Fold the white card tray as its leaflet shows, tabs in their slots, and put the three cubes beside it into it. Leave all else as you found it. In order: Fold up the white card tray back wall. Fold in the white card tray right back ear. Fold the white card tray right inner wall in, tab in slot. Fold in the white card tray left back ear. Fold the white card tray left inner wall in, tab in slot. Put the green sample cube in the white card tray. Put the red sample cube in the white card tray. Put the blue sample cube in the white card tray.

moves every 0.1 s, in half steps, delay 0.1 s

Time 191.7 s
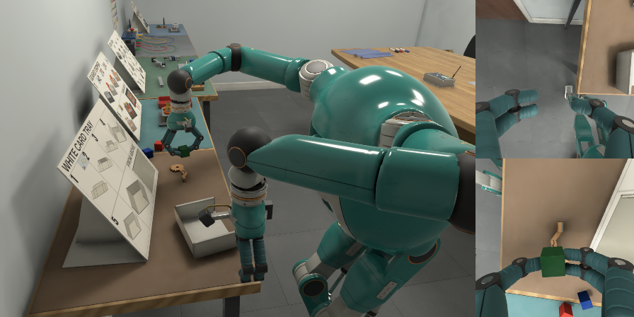C528 R457638512500600501411500455024t500477629i512518631m488518631e493576577 L504623377500600499480501598045t500531629i512470631m488470631e568557339

R538502403
R540502403e464508431
R538502405e466504425
R538504405500502500500
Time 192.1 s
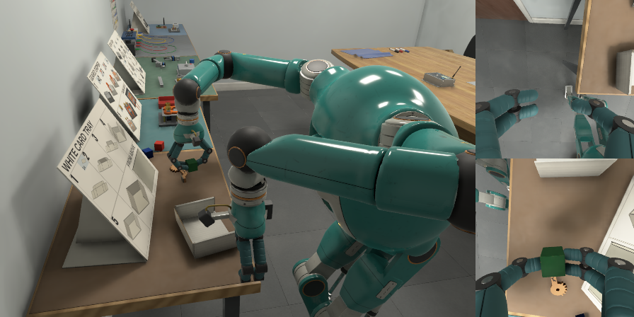C528 R466638490500600501411500455024t500477629i512518631m488518631e485578562 L504623377500600499480501598045t500531629i512470631m488470631e568557339

R538504405
R538502405 L500500500
R538502405
R538502403498502500500
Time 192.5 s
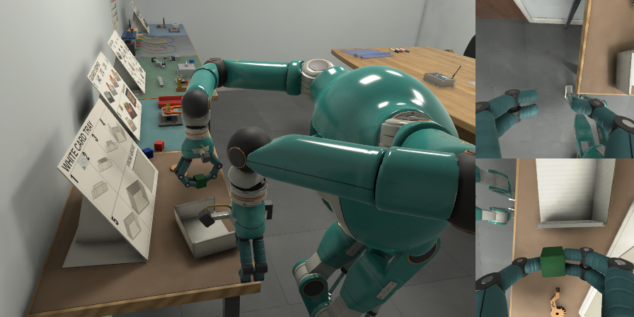C528 R474639468500600501410500456024t500477629i512518631m488518631e479581542 L504623377500600499480501598045t500531629i512470631m488470631e568557339

R538502403e494500406
R538502405
R538502405
R538504403500502500500
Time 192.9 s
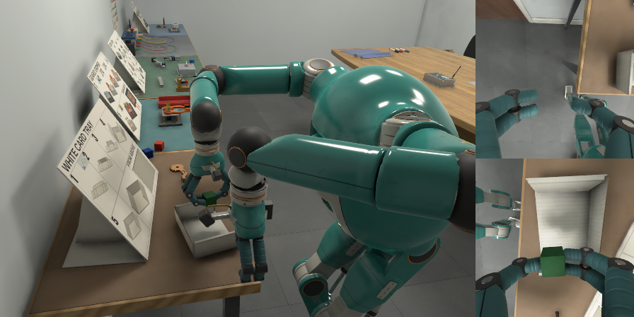C528 R482640447500600500410500457024t500477629i512518631m488518631e479582521 L504623377500600499480501598045t500531629i512470631m488470631e568556339

R536502409
R521500446
R506500484
hold
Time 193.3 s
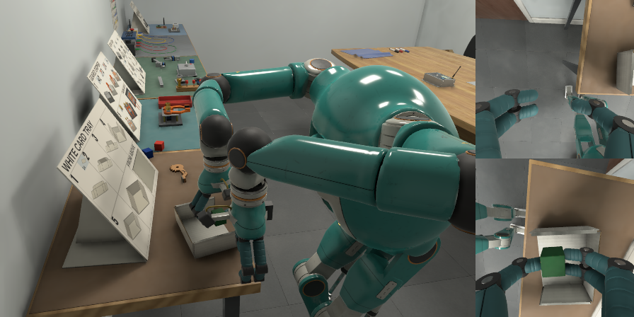C528 R487640434500600501409500458024t500477629i512518631m488518631e482582508 L504623377500600500480501598045t500531629i512470631m488470631e568556339

R500500502
R500502500
R498516500
R496532502500502500500
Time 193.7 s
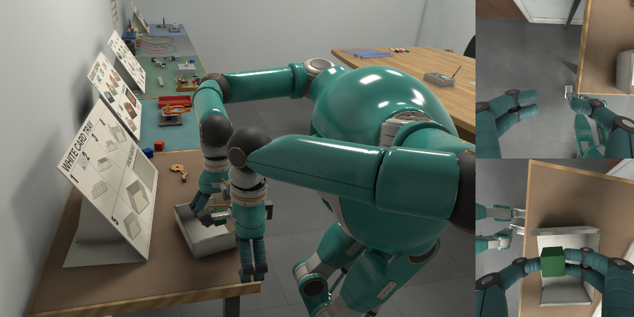C528 R487642434500600500409500458024t500477629i512518631m488518631e482583508 L504623377500600500480500598045t500531629i512470631m488470631e568556339

R496554502
R498568502e502530500
R500556500
R500534500
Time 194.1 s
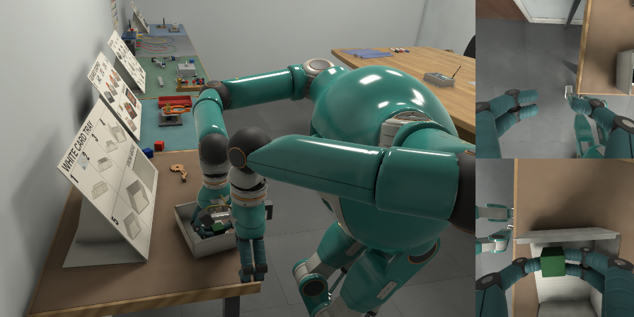C528 R487654434500600501409500458024t500477629i512518631m488518631e482589508 L504623377500600500480501598045t500531629i512470631m488470631e568557339

R500516500
hold
hold
Rt500506498i500495498m500495498
Rt500502499i500498499m500498499
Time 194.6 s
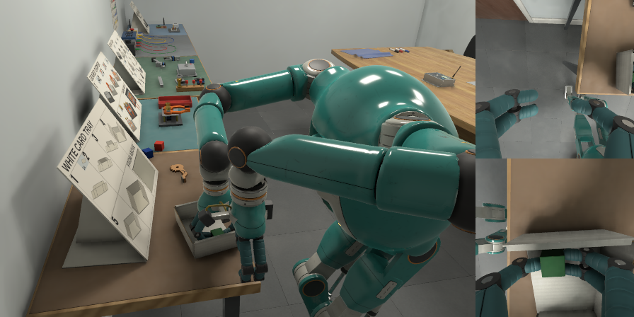C528 R487656434500600500409500458024t500477629i512518631m488518630e482590508 L504623377500600500480501598045t500531629i512470631m488470631e568557339

R500500500t500499500i500501500m500501500
Rt500498500i500502500m500502500
Rt500497500i500503500m500503500
Rt500496500i500504500m500504500
Rt500494500i500508500m500508500
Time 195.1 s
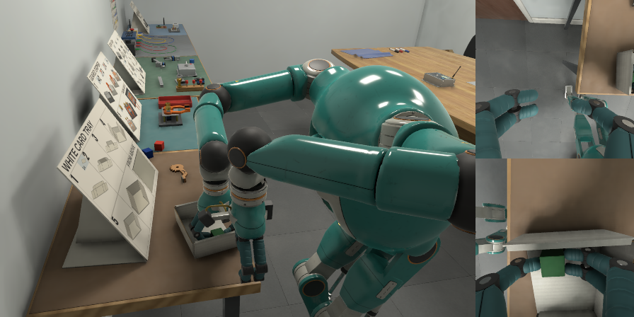C528 R487656434500600500409500458030t500474630i512521631m488521631e482590508 L504623377500600500480501598045t500531629i512470631m488470631e568557339

Rt500497500
Rt500499500
hold
hold
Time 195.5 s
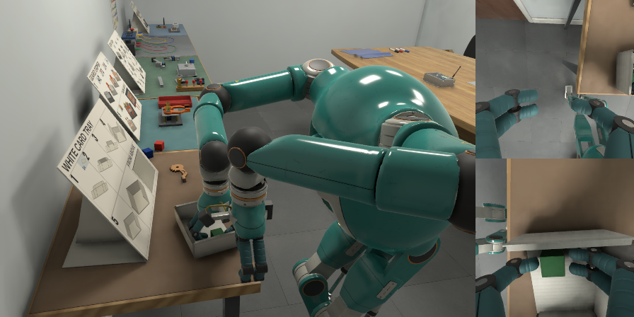C528 R487656434500600500409500458041t500470630i512528631m488528631e482590508 L504623377500600500480501598045t500531629i512470631m488470631e568557339

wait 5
R500494500
R500470500
R500446500
R500434500
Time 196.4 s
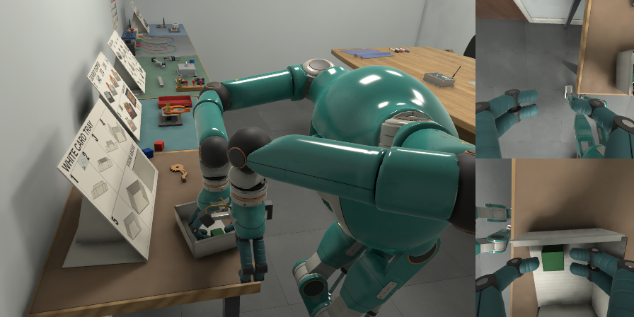C528 R486650434500600500409500458041t500470630i512528631m488528631e482587509 L504623377500600500480501598045t500531629i512470631m488470631e568557339

R498438508
R481462542500504500500
R462488577502510500500
R452500595500512500500e486494594
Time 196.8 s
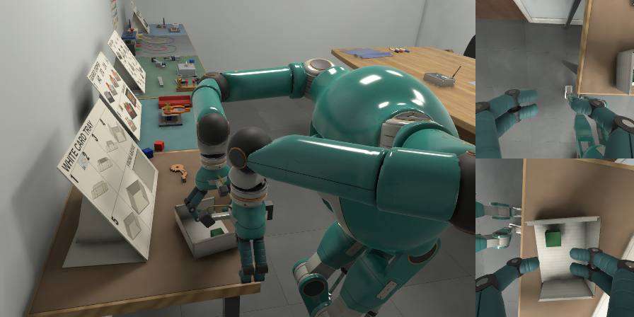C528 R482641443500600501408500462041t500470630i512528631m488528631e480583518 L504623377500600500480500598045t500531629i512470631m488470631e568557339

R452500597500512500500e492492598
R456500595500512498500e498496594
R454500595500512498500e504496592
R454500595502512500500
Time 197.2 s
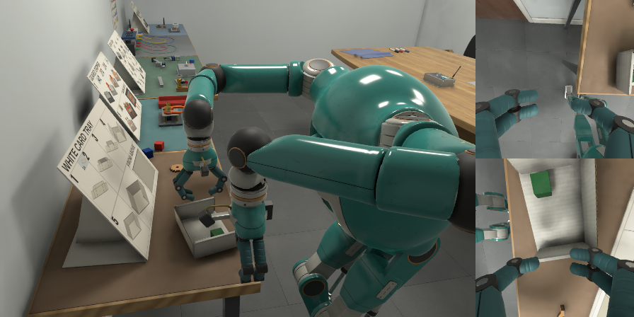C528 R472641465500600500404500470041t500470630i512528631m488528631e479582539 L504623377500600500480500598045t500531629i512470631m488470631e568557339

R452498595502512500500
R454500595500512500500
R454498595500512500500
R452500595500512500500
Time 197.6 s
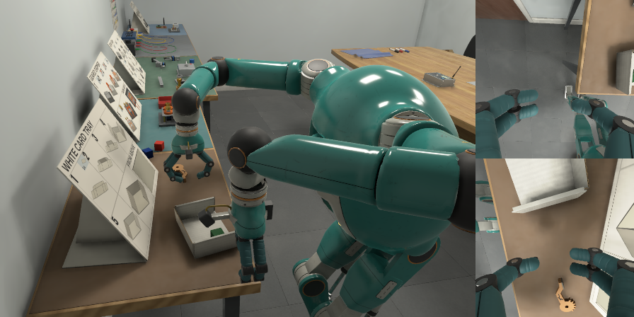C528 R462641487500600500402500479041t500470630i512528631m488528631e483580558 L504623377500600500480500598045t500531629i512470631m488470631e568556339

R452500593500512500500e527486565
R452500595502514500500
R454498595502514500500
R454498593500512500500
